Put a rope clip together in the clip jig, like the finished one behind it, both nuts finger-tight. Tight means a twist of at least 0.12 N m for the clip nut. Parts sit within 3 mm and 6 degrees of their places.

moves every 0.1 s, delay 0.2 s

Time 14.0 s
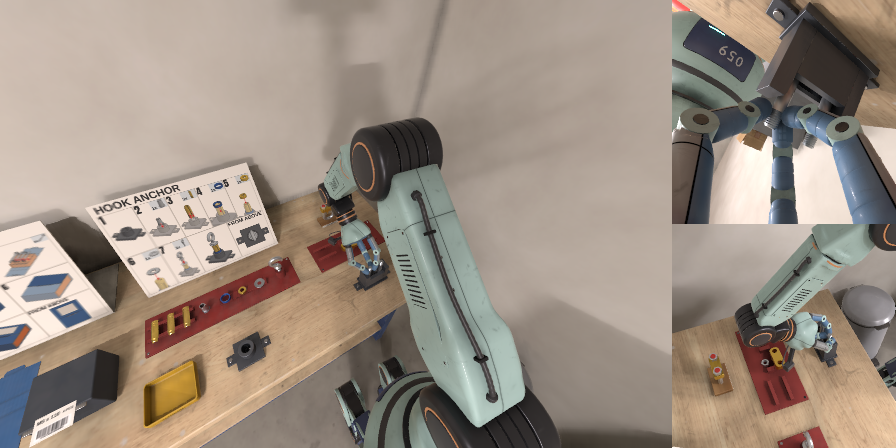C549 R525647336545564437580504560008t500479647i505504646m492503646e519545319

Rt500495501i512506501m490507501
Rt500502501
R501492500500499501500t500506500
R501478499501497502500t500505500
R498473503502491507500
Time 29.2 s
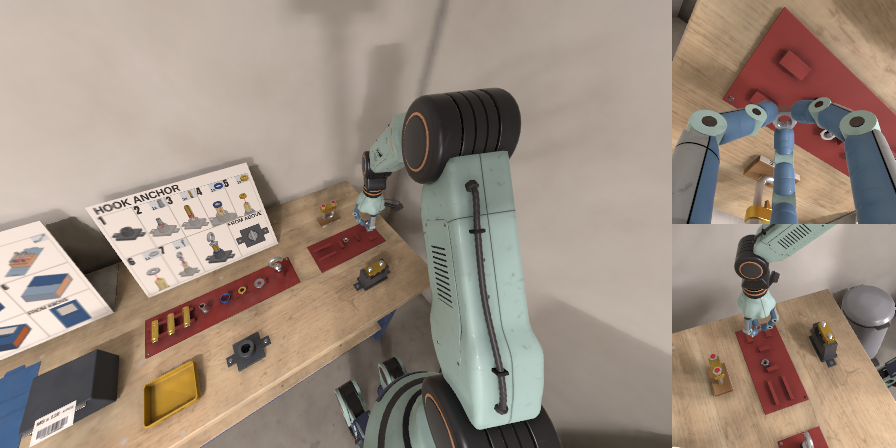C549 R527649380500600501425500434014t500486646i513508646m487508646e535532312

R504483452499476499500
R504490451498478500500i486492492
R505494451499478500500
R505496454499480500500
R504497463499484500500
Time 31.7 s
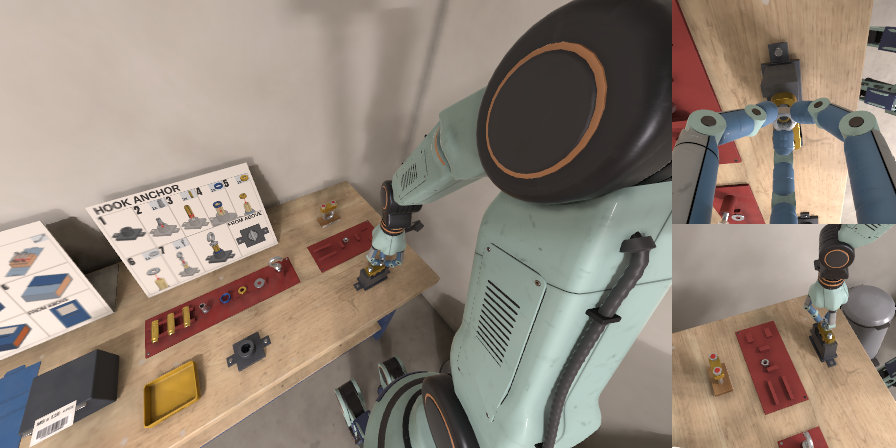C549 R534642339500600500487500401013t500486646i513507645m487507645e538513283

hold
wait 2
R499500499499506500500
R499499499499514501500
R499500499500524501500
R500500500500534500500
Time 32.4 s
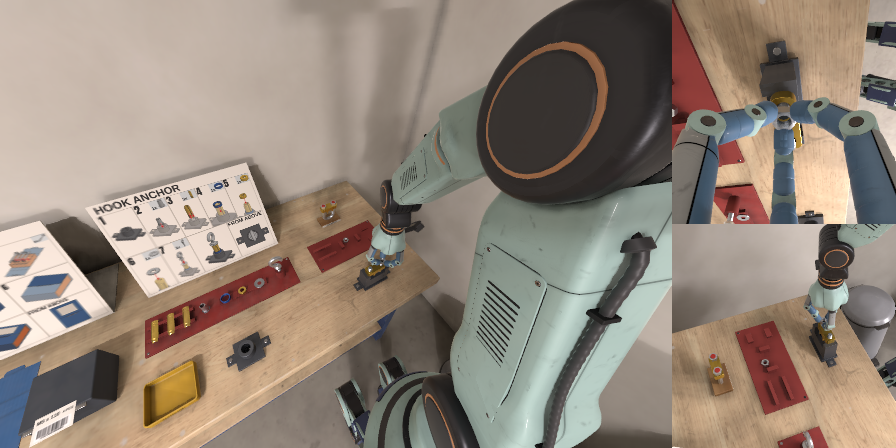C549 R533642339500600500480500402013t500485646i513507645m487507645e538513283

R500500500500545500500
R499500500500552500500
R500500499500555500500
R500500499500555500500
R500500500500555500500
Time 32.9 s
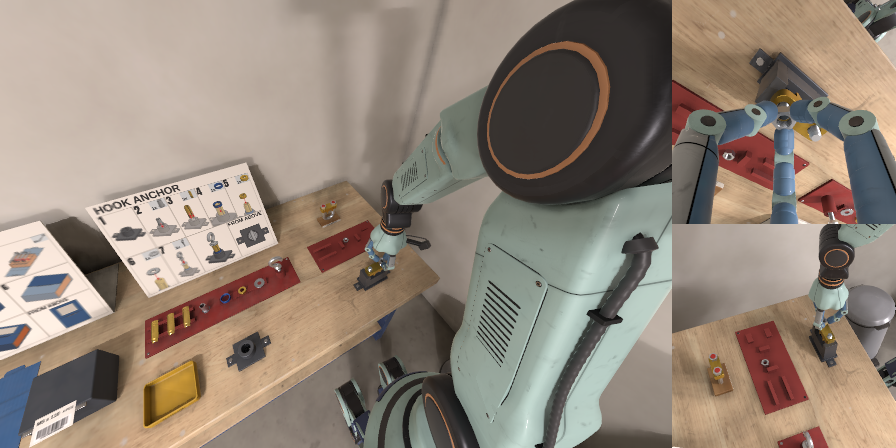C549 R533642338500600500412500453014t500485646i513507645m487508645e539513282

R500500500500555500500
R500500500500555500500
R500500500500555500500
R500500500500555500500
R500499500500555501500
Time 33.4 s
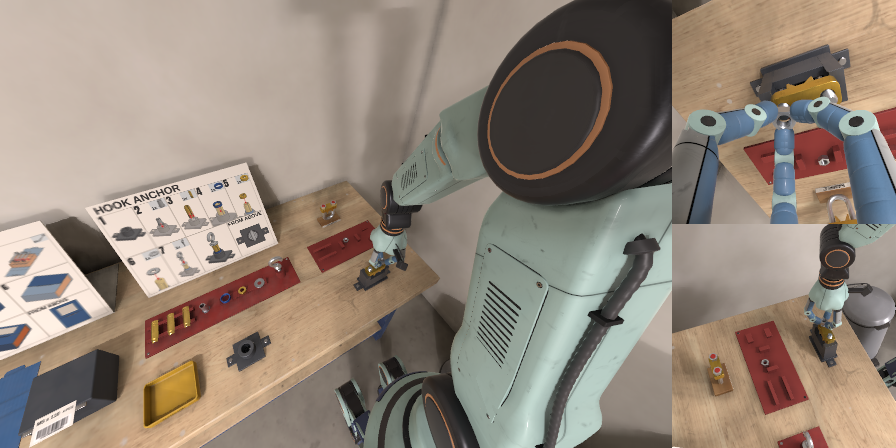C549 R533642338500600501415500553014t500485646i513507645m487508645e538513282

R500499500500555501500
R500500500500555500500
R500500500500554500500i485493492m513490492
R500500500500554500500
R500500500500555500500
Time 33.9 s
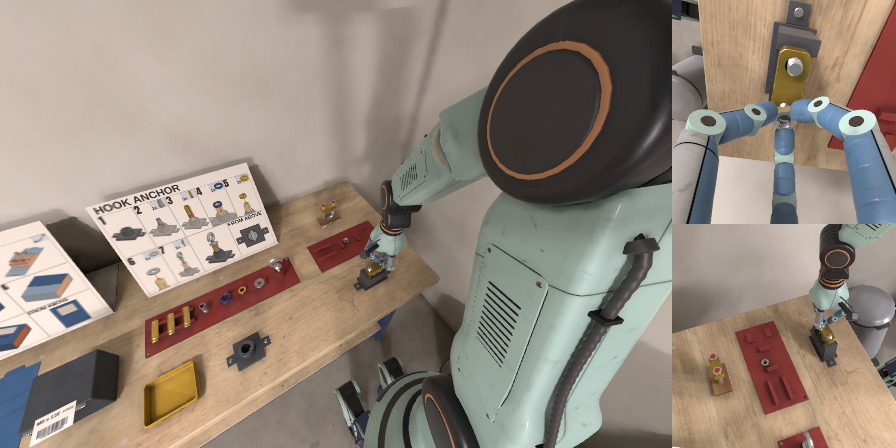C549 R533642338500600501493499600014t500485646i513507645m487508645e538513282

R500500500500556500500
R500500500500554500500
R500500500500555500500
R500500500500555500500
R500500500500554500500
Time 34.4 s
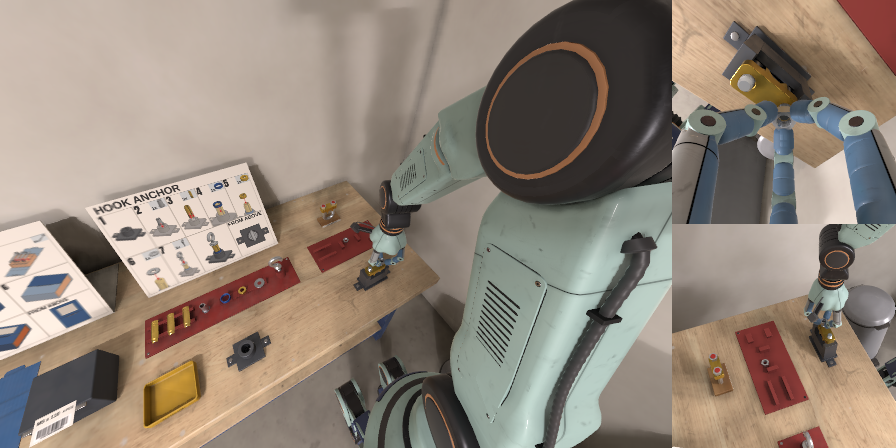C549 R533642339501600500582499557014t500485646i513507645m487507645e538513283

R500500500500555500500
R500500500500556500500
R500500500500555500500
R500500500500555500500
R500500500500555500500
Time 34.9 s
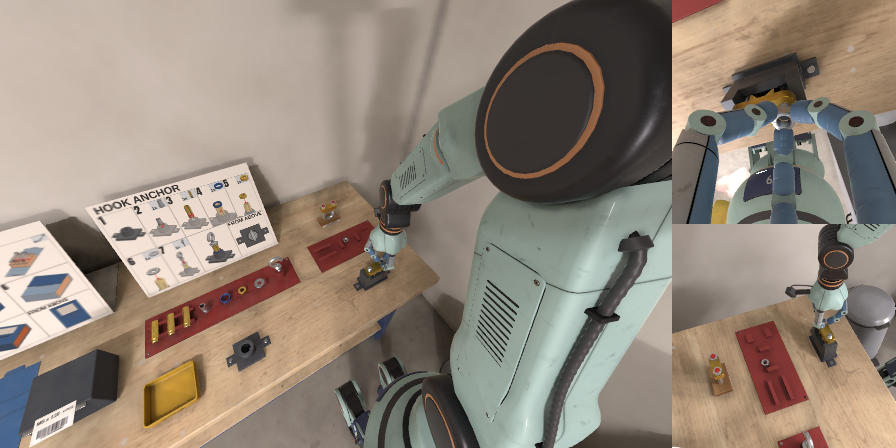C549 R533642339500600500591499458014t500485646i513507645m487507646e538513283

R500499500500551500500
R499499500500532500500
R499500500500510500500
R500500500500502500500
hold
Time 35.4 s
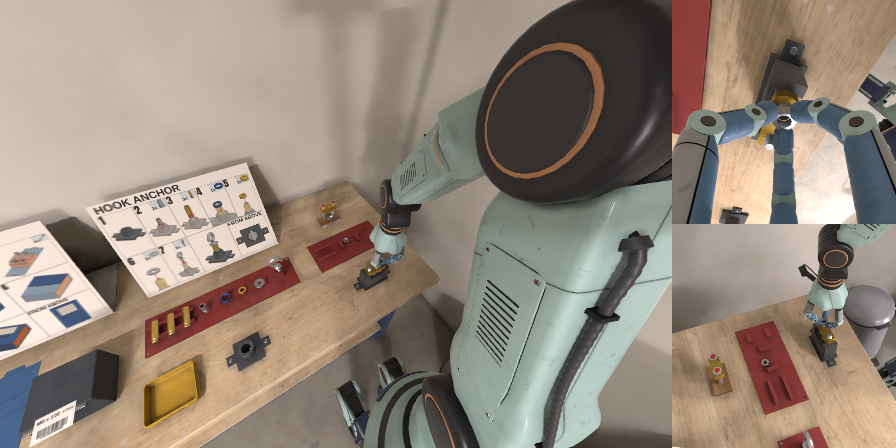C549 R533642339500600500533500405014t500485646i513507645m487507646e538513283

Rt500507497i491496495m509494495
Rt500502499i497499499m503498499
Rt500499500i501500500m499501500
R500500500500499500500t500497500i503501500m497501500
R500500500500496500500t500496500i503502500m497502500
R499500500500484500500
R499500500500469500500i502502500m498501500
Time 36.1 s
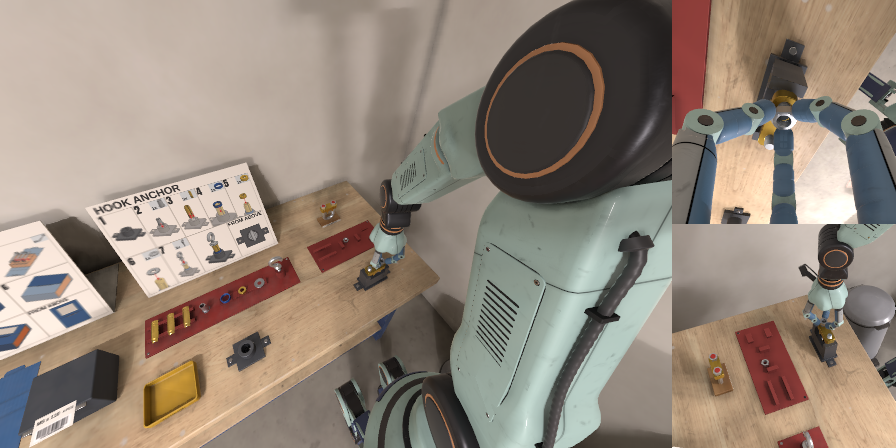C549 R533642339500600500534500406020t500482646i515508646m484509646e538513283

R500500500500457500500t500498500i502502500m498501500
R501500500500449500500
R501500500500446500500t500498501i502501501
R500500500500444501500
R500500501500445501500m499501501
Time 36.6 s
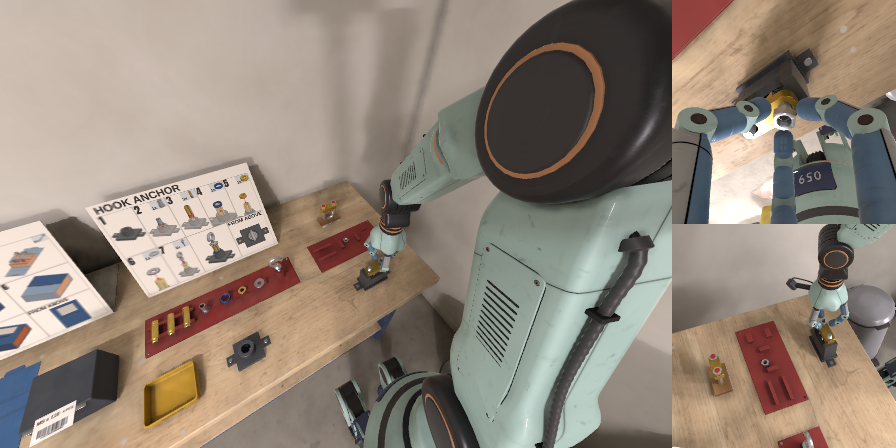C549 R533642339501600500592499461026t500479646i518511646m481510646e538513283

R500500501500445500500
R500500500500446500500
R500500500500446500500
R500500500500445500500
R500500500500445500500
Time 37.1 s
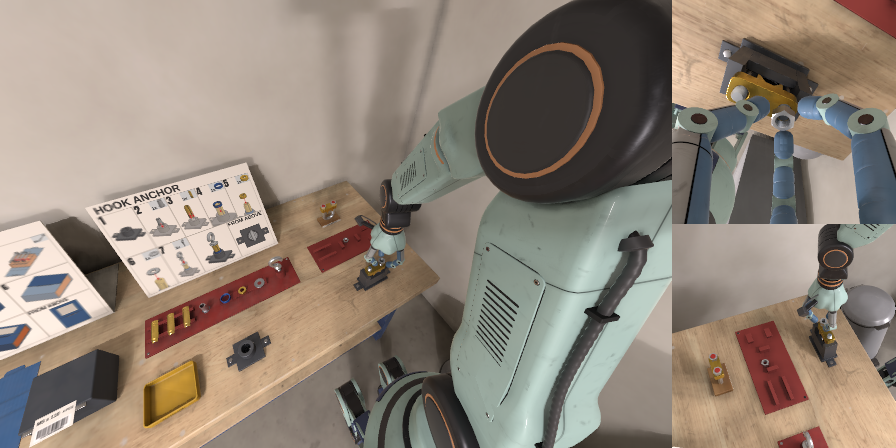C549 R533642339500600500580500560028t500478647i519511647m480511647e538513283

R500500500500445500500
R500501500500445500500
R500501500500445500500
R500500500500445500500
R501500500500446500500
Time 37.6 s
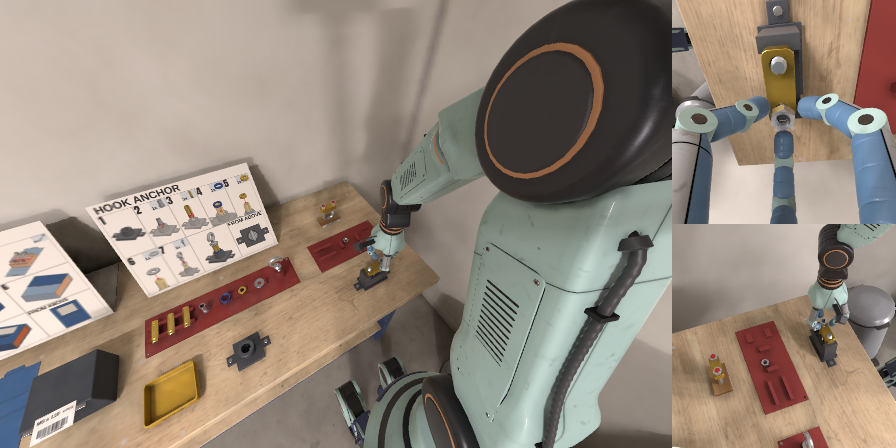C549 R533642339500600500489500599028t500478647i519511647m480511647e538513283

R501500500500445500500
R500500500500444500500
R499500500500445500500
R499500500500445499500
R500500500500444499500
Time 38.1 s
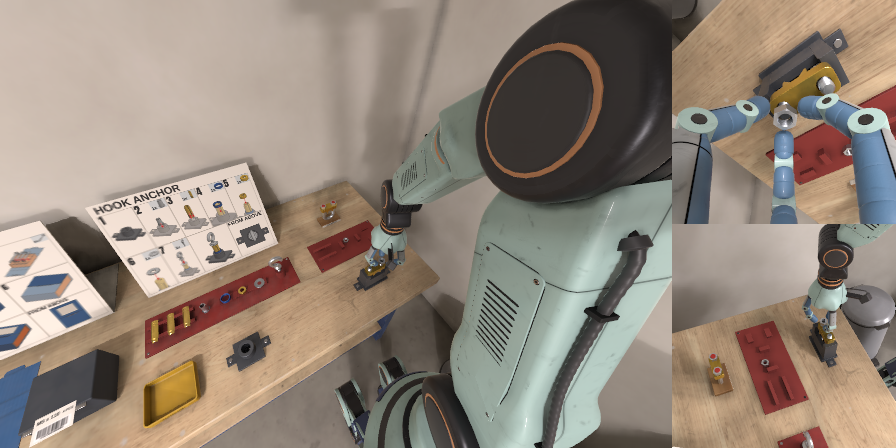C549 R533642339500600500413500550028t500478647i519511647m480511647e538513283

R500500501500445500500
R500500501500445500500
R500500500500446500500
R500500500500449500500
R500500500500468500500
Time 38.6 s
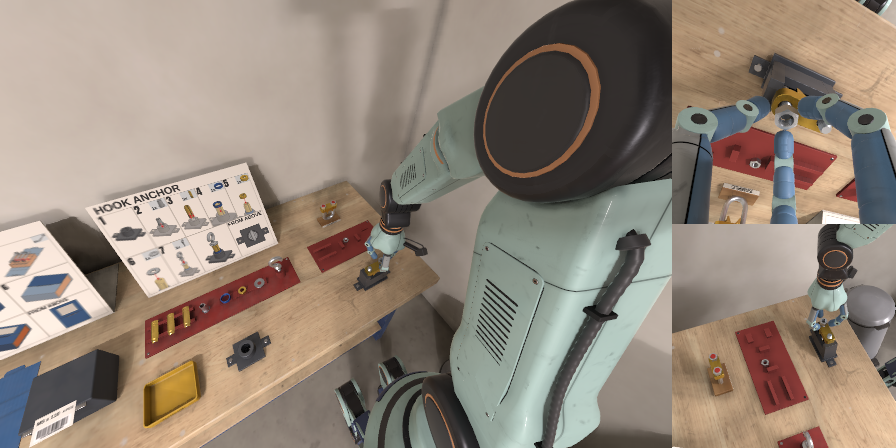C549 R533642339500600500419500442028t500478647i519511647m480511647e538513283

R500500500500489500500
R500500500500498500500
hold
hold
R500500500500501500500t500506500i496498500m505497500
hold
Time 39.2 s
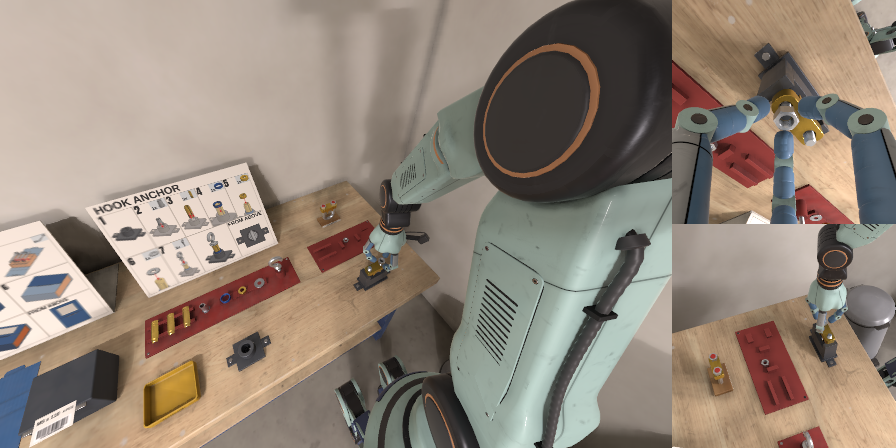C549 R533642339500600500439500421028t500478647i519511647m480511647e538513283

R500500500500501500500t500506500i496497500m506497500
R500500500500504500500t500502499i498499499m503498498
R500500499500516500500t500505497i493496496m507496496
R500500499500530500500t500501500i497498500m502499500
R500500500500543500500t500503499i497498499m504498499
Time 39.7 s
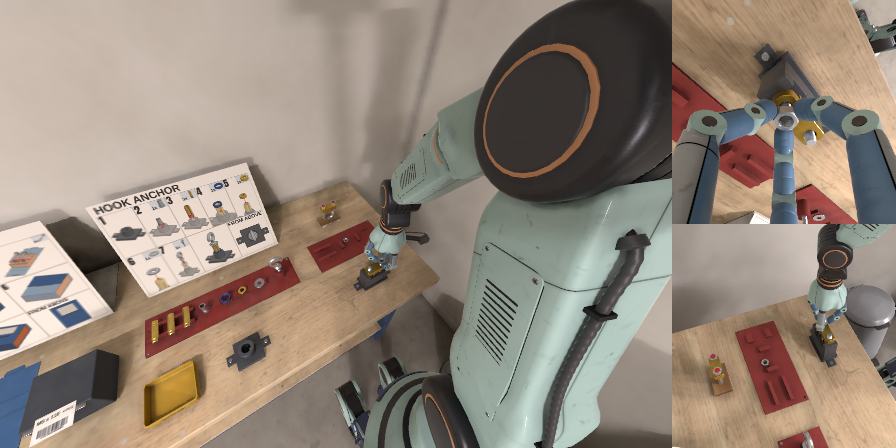C549 R533642339500600500436500423018t500484647i516509647m486508647e538513283

R500499500500551500500t500507497i491496496m509495496
R500500500500554500500t500511494i486494492m514491491
R500500500500555500500t500510495i488495493m511492493
R500499500500555500500t500508496i489496494m510493494
R500499500500555500500t500510496i487495494m511492494
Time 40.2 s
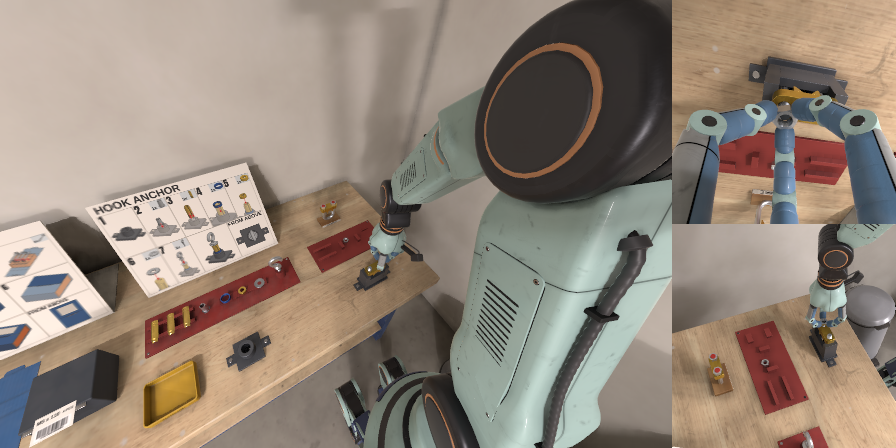C549 R533643339500600500400500503014t500486646i515507646m488508646e538513283

R500500500500556500500t500511495i486494493m512492493
R500500500500555500500
R500500500500555500500t500510495
R500499500500554500500t500509496i487495494m511492494
R500499500500555500500i488495494
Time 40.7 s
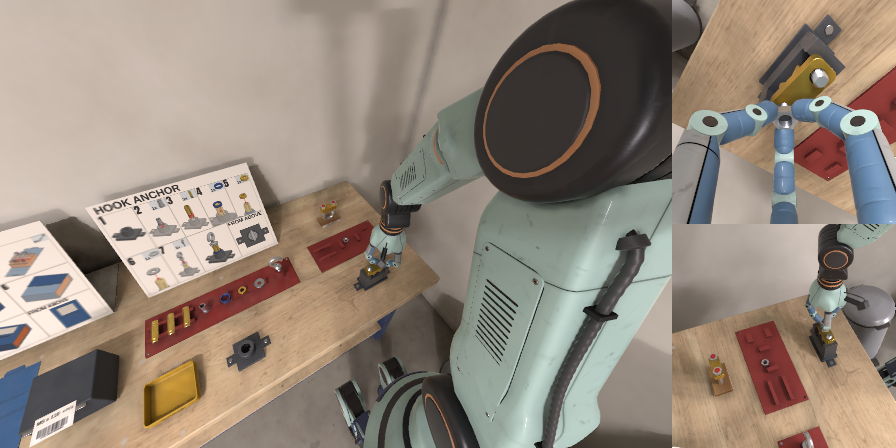C549 R533643339500600500444500583014t500486646i514508646m488507646e538513283

R500500501500555500500m510492494
R500500501500555500500t500508496i489496495m510493494
R500499500500555500500i490496495m509493495
R500499500501555500500m509494495
R501500500501554500500
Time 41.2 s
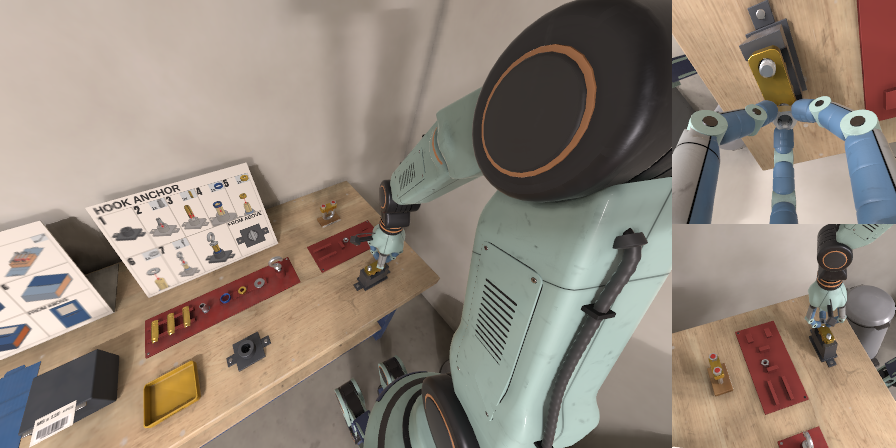C549 R533643339501600500553500585014t500485646i514508646m487507646e538513284

R500500499500555500500i491496496
R500499499500556500500
R500499500500555500500
R500500500500555500500
R500500500500555500500
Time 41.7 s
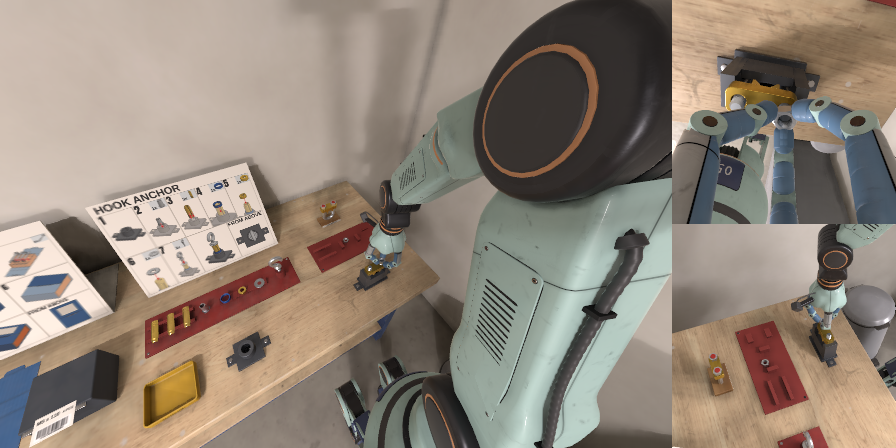C549 R533643339500600500600500508014t500486646i514508646m487507646e538513283

R500500500500555500500
R500499500500555500500
R500499500500550500500
R500499500500532500500
R500500500500512500500
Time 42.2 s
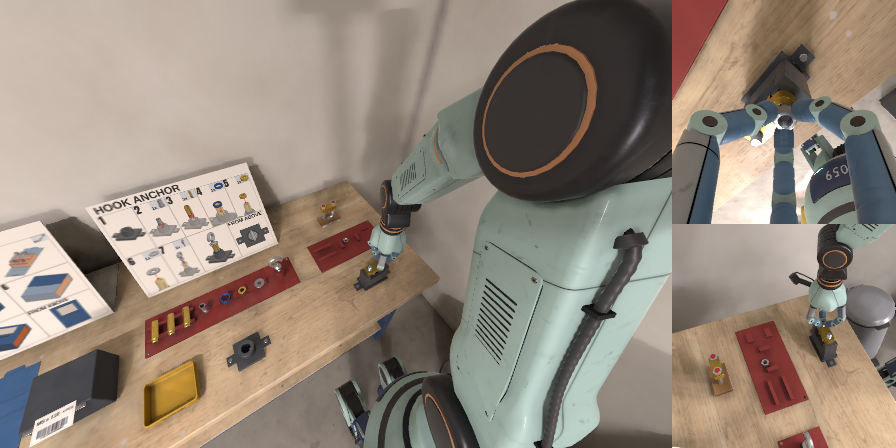C549 R533643339500600499558500418014t500486646i514508646m487507646e538513284

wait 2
R500499500
Rt500506497i493497496m507495496
Rt500502499i498499499m502498499
R500500500500496500500t500499500i501500500m499500500
R500500500501483500500t500497500i503502500m497502500
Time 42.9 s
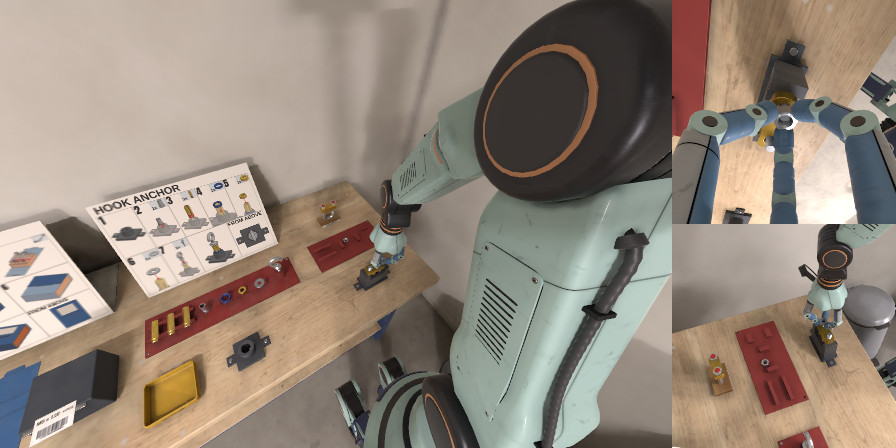C549 R533643339500600500532500405014t500486646i514508646m487507646e538513283

R500500500501469500500t500495500i504502500m496502500
R500500500500457500500t500494500i505503500m495503500
R500500500500449499500i502502500m497502500
R500500500500445500500
R500500500500445500500
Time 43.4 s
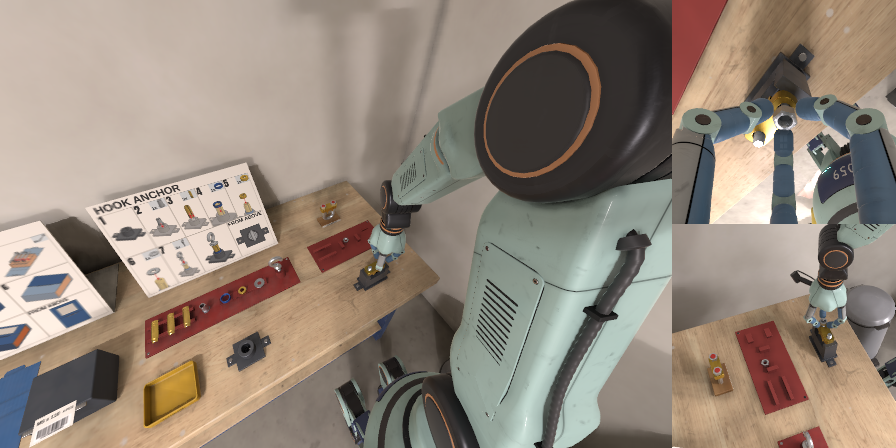C549 R533643339500600500568500427024t500480646i518510646m483510647e538513283

R500500500500446500500
R500500500500446500500
R500500500500445500500
R500500500500445500500
R500500500500445500500
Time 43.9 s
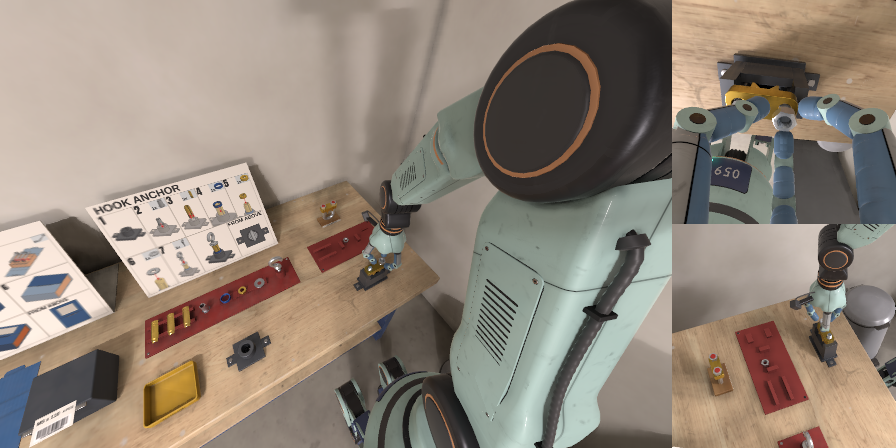C549 R533643339500600500595500532028t500478646i519511646m481511647e538513283

R501500500500445500500
R501500500500445500500
R500500500500446500500
R499500500500445500500
R500500500500445500500
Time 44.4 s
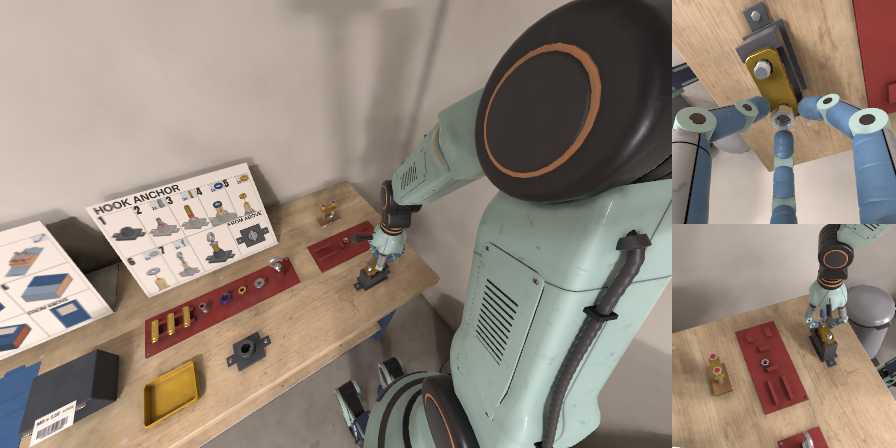C549 R534643339500600500530500595028t500478646i519511646m481511647e538513283

R500500500500446500500
R500500500500446499500
R500500500500445499500
R500500500500444500500
R500500501500446500500
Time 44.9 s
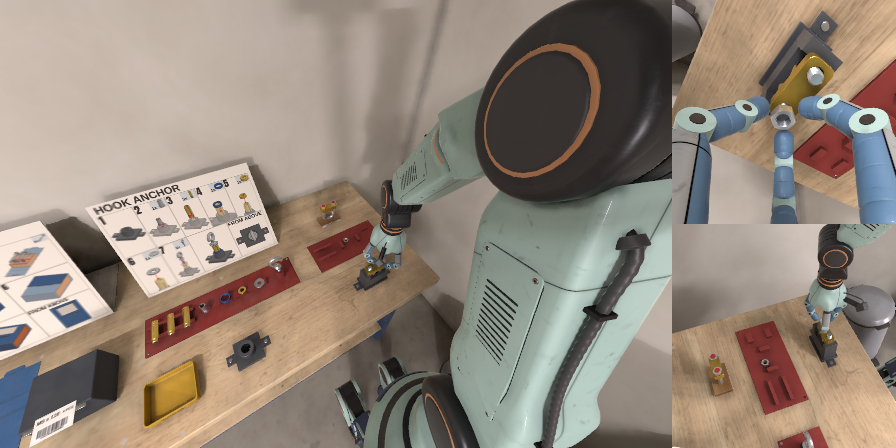C549 R533643339500600500433500575028t500478646i519511646m481511647e538513283

R500500501500445500500
R500500500500446500500
R500500500500445500500
R500500500500445500500
R500500500500448499500
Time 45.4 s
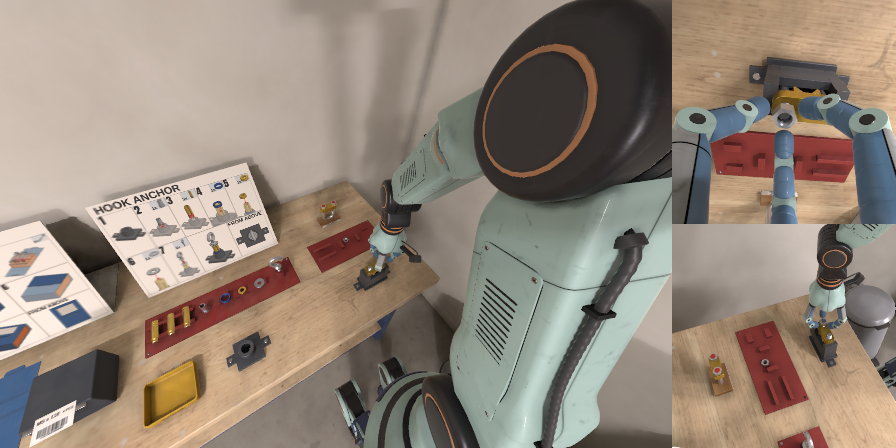C549 R533643339500600500405500470028t500478646i519511646m481511647e538513284

R500500500500468499500
hold
hold
hold
R500500500500501501500t500505500i497498500m504498500
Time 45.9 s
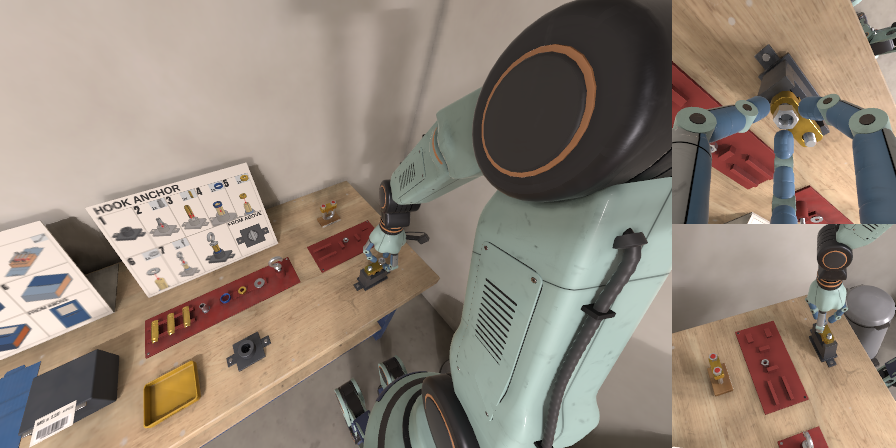C549 R533643339500600500439500421028t500478646i519511646m481511647e538513284

hold
Rm504498500
R500500500500504500500t500504500i497498500m504498500
R500500500500516500500i497498500
R500500500500530500500t500502499i498498499m503498498
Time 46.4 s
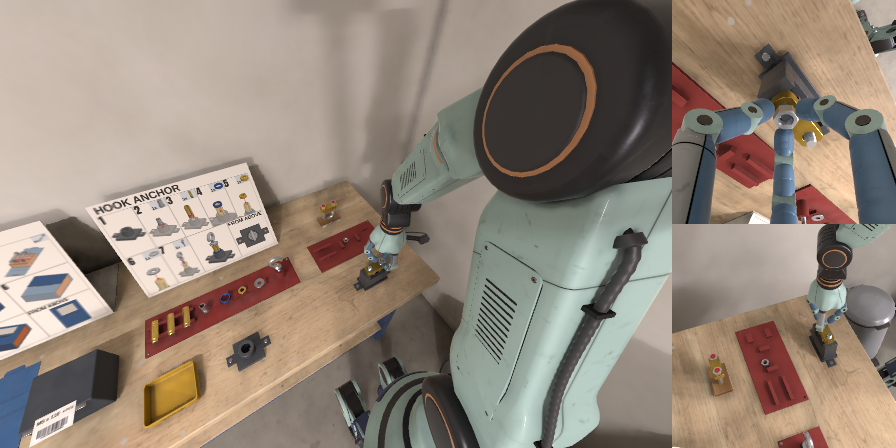C549 R533643339500600500437500422020t500483646i516510646m485509647e538513284

R500500499500543500500t500506497i492496496m508495495
R500500499500551500500t500510495i487493493m513492492
R500500500500555500500i486493492m513491492
R500500501500555500500t500510495
R500500500500554500500
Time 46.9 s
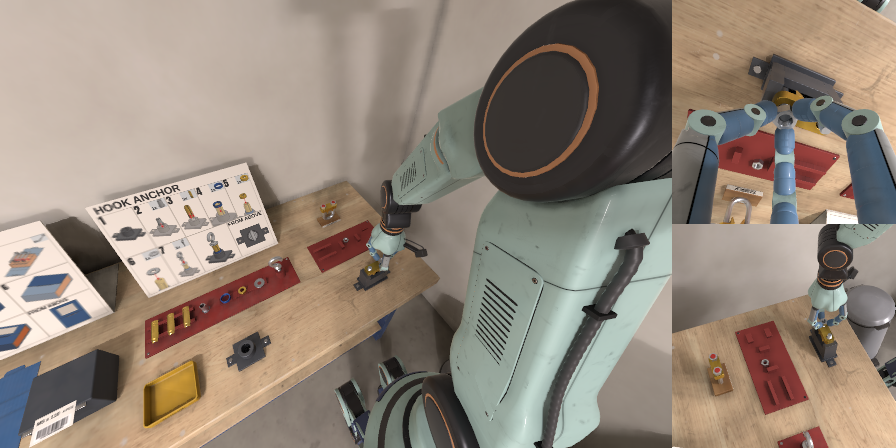C549 R533643339500600500404500472015t500485646i515508646m487508646e538513283

R500500500500555500500i487494493
R500500500500555500500
R500500500500555500500
R500500500500556500500
R500500500500556500500
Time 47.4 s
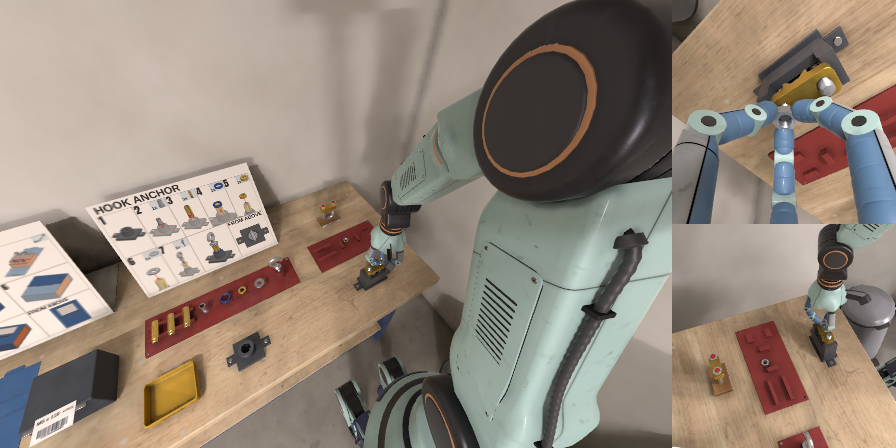C549 R533643339500600500427500569014t500486646i514508645m487507646e538513284

R500500500500556500500
R500500500500555500500
R500500500500554500500
R500500500500555500500
R500500500500556500500
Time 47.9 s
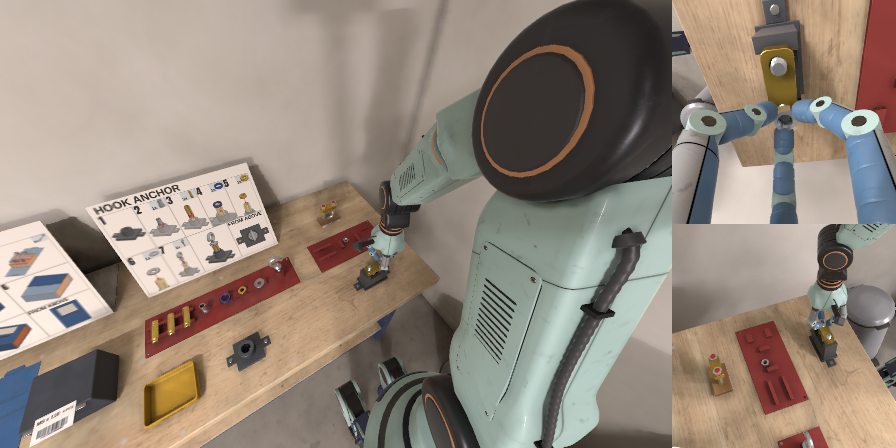C549 R533643339501600500533500594014t500486646i514508645m487507646e538514284

R500500500501555500500
R500500500501554500500
R500500500500555500500
R501500501500555500500
R501499501500555500500
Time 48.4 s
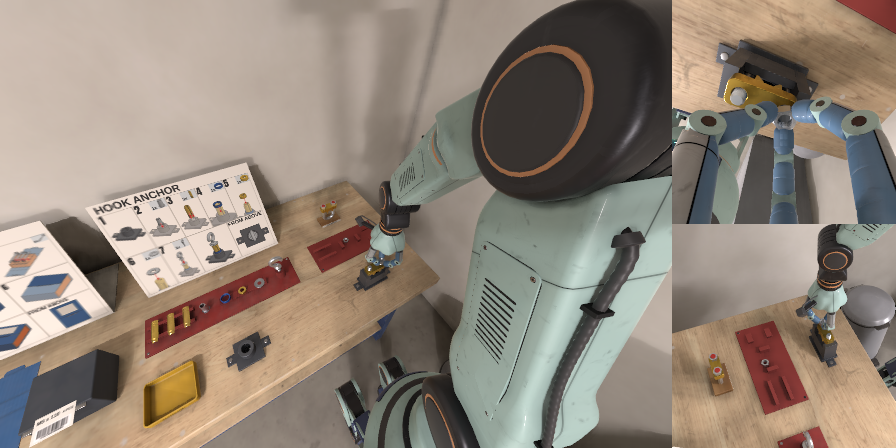C549 R533643339501600500598500519014t500486646i514508645m487507646e538514284

R500499500500555500500
R500500500500555500500
R500500500500555500500
R500499500500550500500
R500499500500532500500
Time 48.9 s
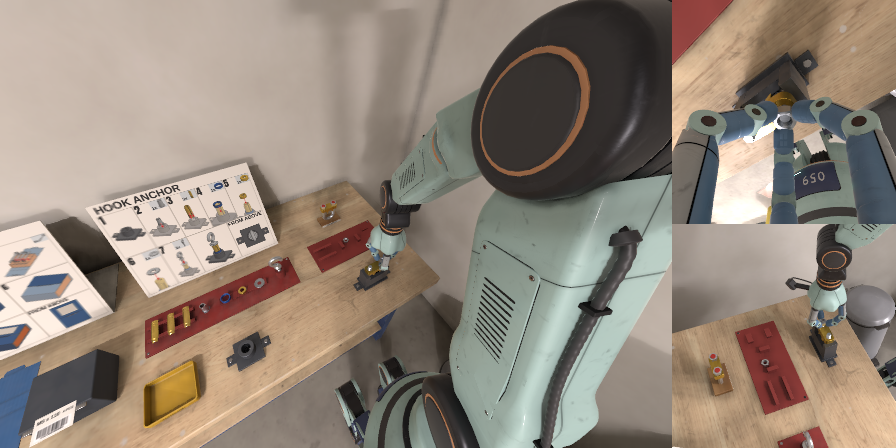C549 R533643339500600499565500424014t500486646i514508645m487507646e538514284

hold
Rt500508496i490495495m510494495
Rt500506497i492496496m508495496
Rt500505498i494497497m506497497
Rt500502499i498499499m502499499
R500499500501497499500t500499500i501500500m499500500
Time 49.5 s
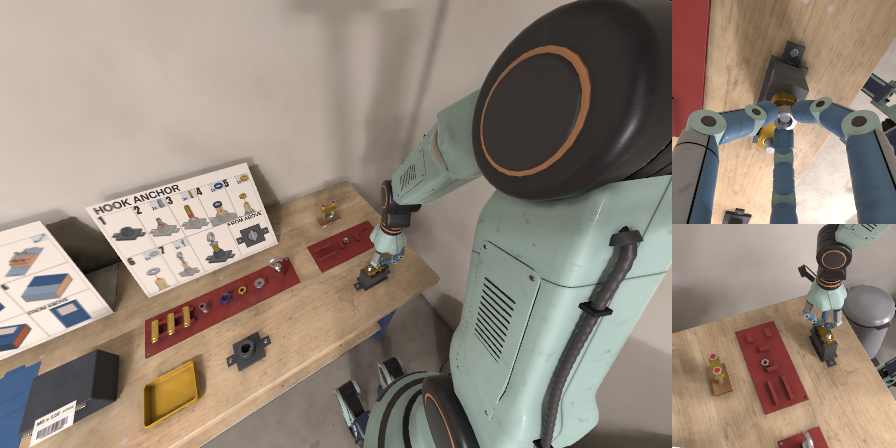C549 R533643339500600499532500405015t500485646i514508645m487507646e538514284

R500499500501484499500t500497500i503501500m498501500
R500499500500469500500t500496500i503502500m497502500
R500500500499456500500
R500500499500449500500t500497500i501501500m498502500
R500500499500446500500t500497500i501500500m498501500
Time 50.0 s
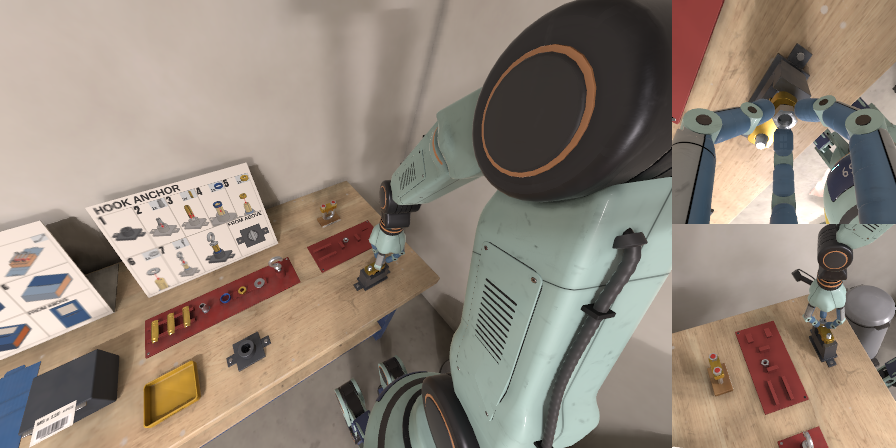C549 R533643339500600500561500421021t500482646i517510645m484509646e538513284

R500500500500446500500i501500501m498501500
R500501500500444500500i502501501
R500501500500445500500
R501500500500446500500
R501500500500445500500
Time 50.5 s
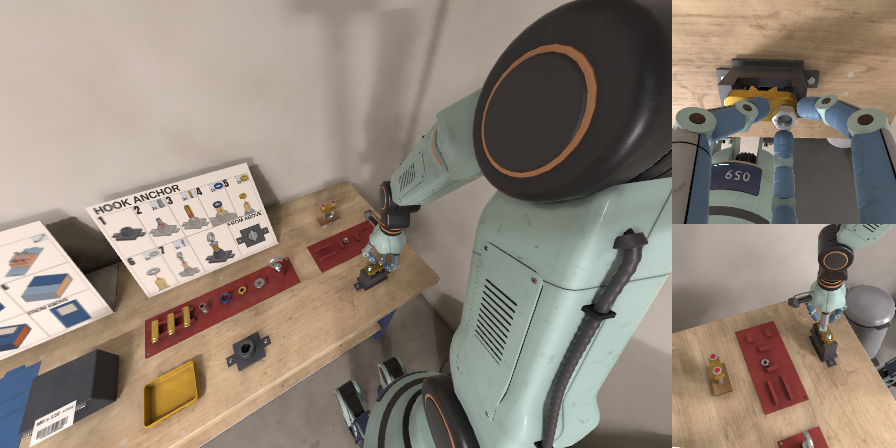C549 R533643339501600500599499512027t500478646i519511646m481510646e538513284

R500500500500444500500
R499500500499445500500
R500500500499446500500
R500500500500445500500
R500500500500444500500
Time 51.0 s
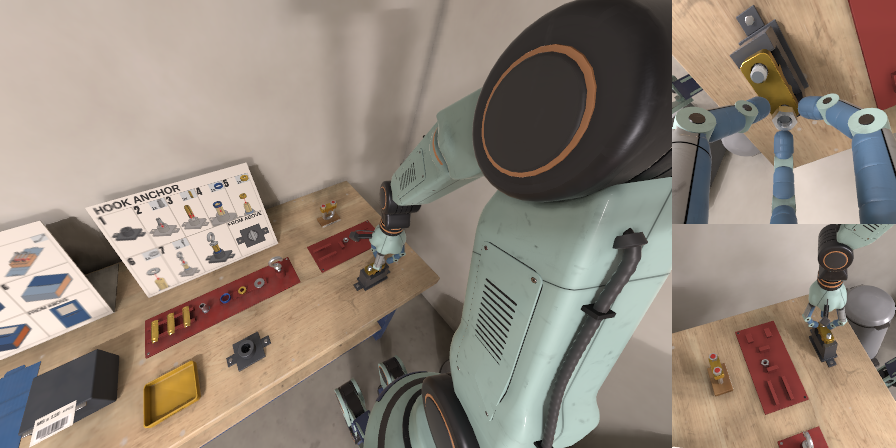C549 R533643339500600500540500591028t500478646i519511646m481511646e538513284

R500500500500445500500
R500500501500446500500
R500500500500446500500
R500500500500445500500
R500500500500445500500
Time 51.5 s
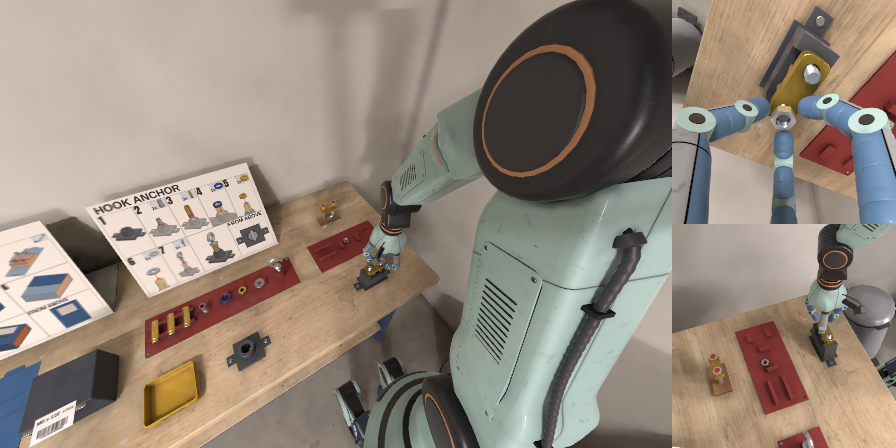C549 R533643339500600500441500581028t500478646i519511646m481511646e538513284

R500500500500445500500
R500500500500445500500
R500500500500445500500
R500500500500445500500
R500500500500444500500
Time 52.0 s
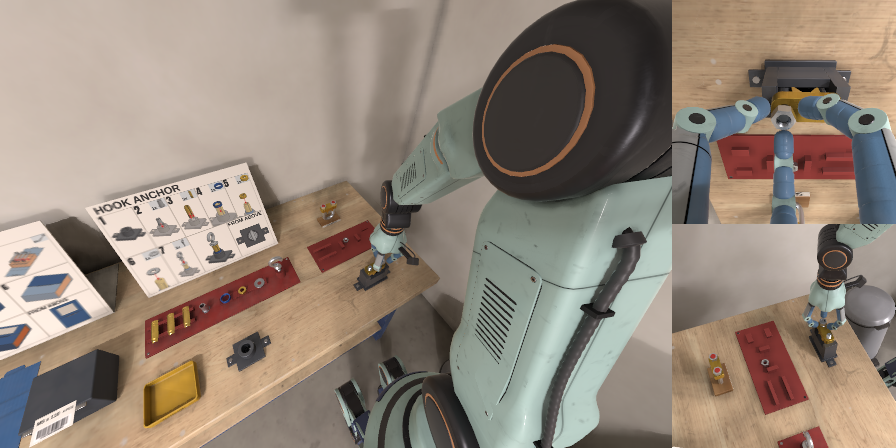C549 R533643339499600500402499480028t500478646i519511646m481511646e538514284

R500500500500448500500
R500500500500468500500
hold
hold
hold
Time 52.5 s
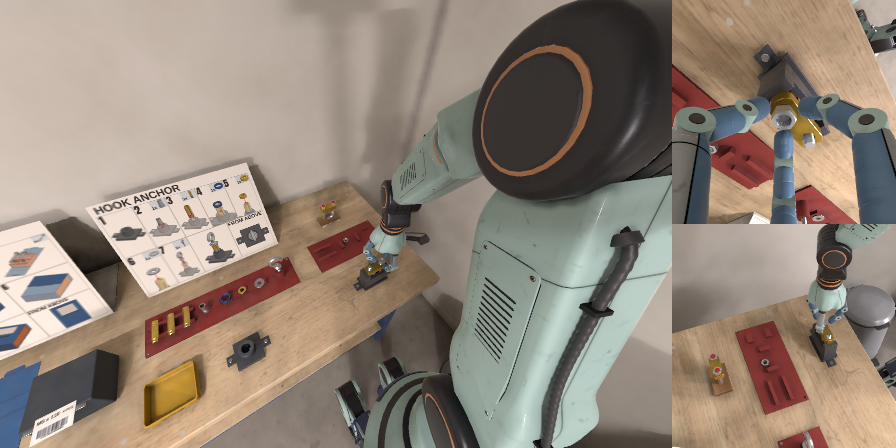C549 R533643339500600499439499421028t500478646i519511646m481511646e538514284

Rt500504500i496498500m504498500
R499500500501501499500
Ri496497500
R500501500500504500500t500504500i496497500m504498500
R501500500500516500500t500501500i497498499m503499499
R500500500500530500500t500506498i492495496m508496496
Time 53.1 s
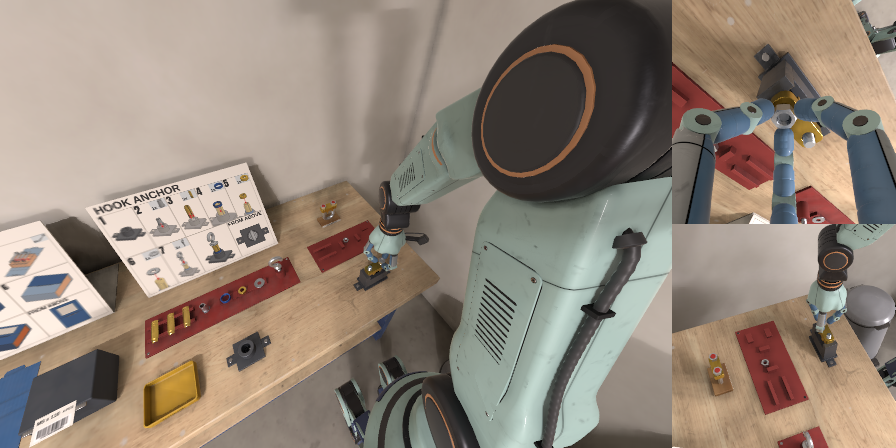C549 R533643339500600500437500422020t500482646i515509647m485509646e538513284

R500500499500543500500t500507496i490494494m510494494
R500500500500551500500t500508496i489495494m510493494
R500499500500553500500t500509496i488494493m511492494
R500499500500555500500t500509496i486494493m512491493
R500500500500555500500
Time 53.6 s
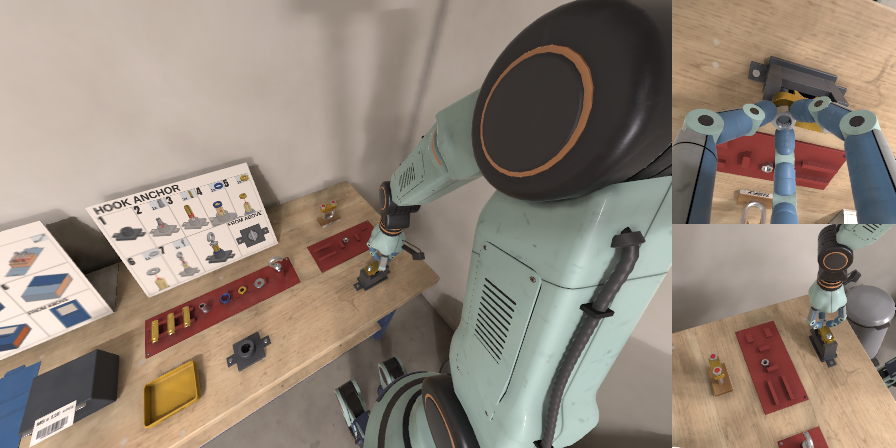C548 R534645339500600500402500483015t500484645i514507646m487508645e539515284

R500500501500555500500m512492493
R501499501500555500500i487493493
R501499500500554500500
R500500500500555500500
R500500500500555500500
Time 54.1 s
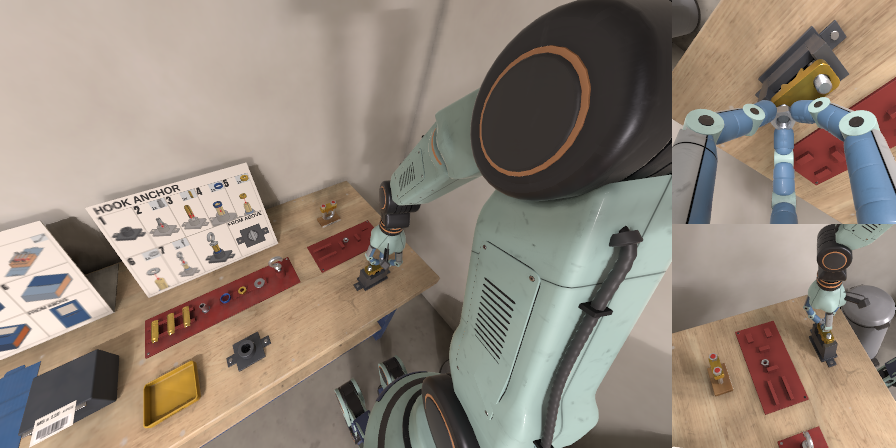C548 R534644339500600500435501576014t500484645i513507646m487507645e539515284

R500500500500555500500
R500500500500556500500
R500500500500556500500
R500499500500555500500
R500499499500555500500
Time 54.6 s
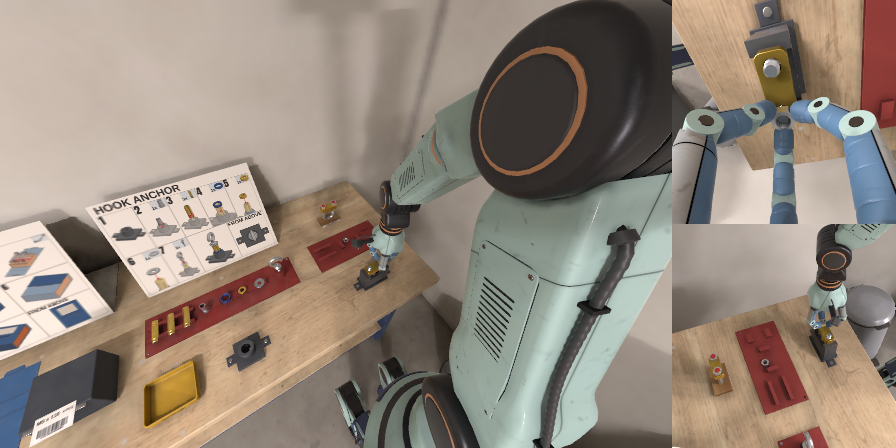C549 R533644339500600499543501590014t500484646i513507646m487507645e538514285

R500500499501555500500
R500500500501555500500
R500500500500554500500
R500500500500555500500
R500500500500555500500
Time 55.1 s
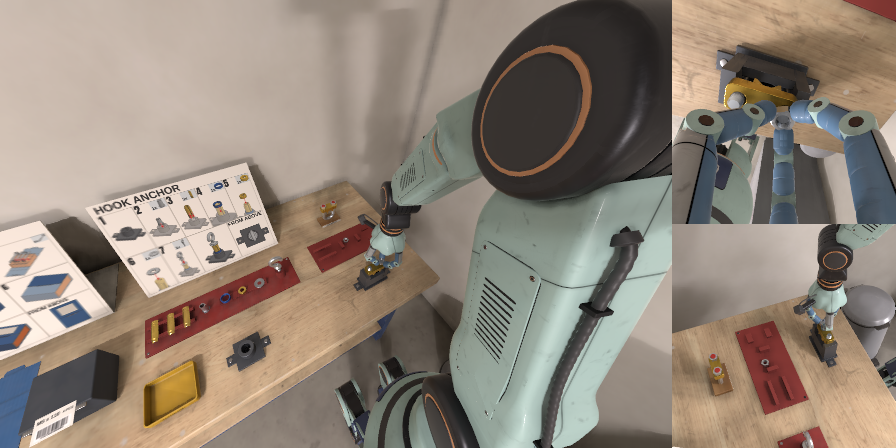C549 R533644339500600500598500519014t500484646i513507646m487507645e538514284

R500500500500554500500
R500500500500555500500
R500500500500555500500t500510495i488494493
R500499500500552500500
R500499500500531500500
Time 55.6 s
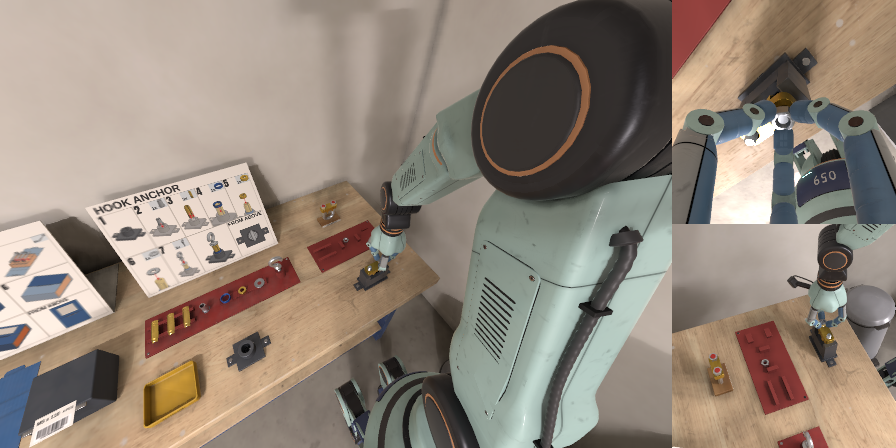C549 R533644339500600500565500424014t500484646i513507646m487507645e538514284

R500500500500511500500
Rt500508496i491495495m510493495
Rt500506497i493496496m507495496
Rt500505498i495497497m506496497
Rt500502499i498499499m502499499
R500499501500497499500t500499500i501500500m499500500
R500499500500484499500t500497500i502501500m498501500
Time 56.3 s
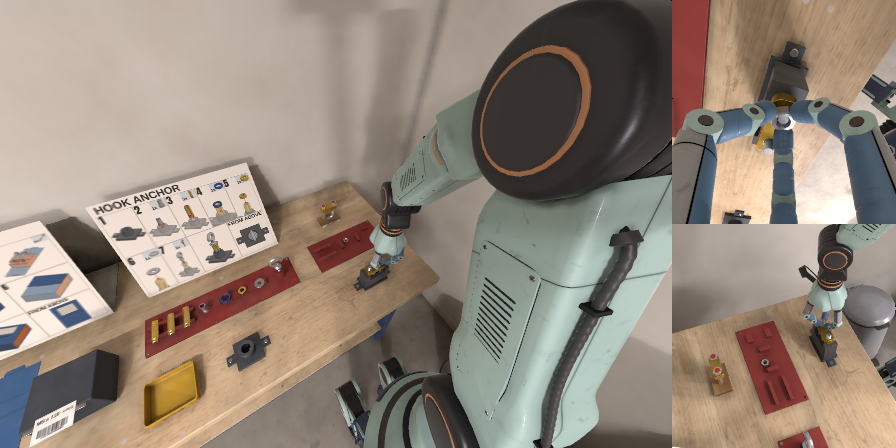C549 R533644339500600500532500405015t500484646i513507646m486507646e538514284

R500500500500468500500t500497500i503502500m497502500
R500500500500456500500i502501500
R500500500500449500500t500498500i503502500m498502500
R500500500500446500500t500498500m498501500
R500500500500446500500t500498501i503501501m498501501
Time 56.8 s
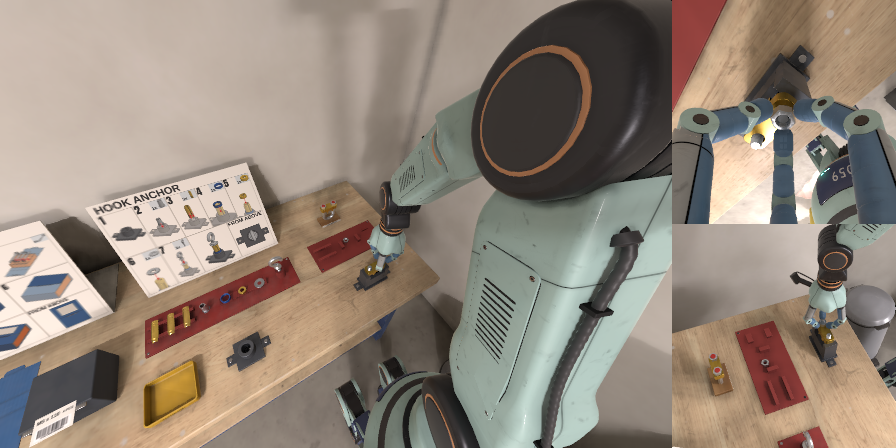C549 R533644339500600500576500435022t500480646i516509646m483509646e538514284

R500500500500445500500i502501501
R500500500500445500500
R500500500500446500500
R500500500499445500500m500501500
R500500500499446500500
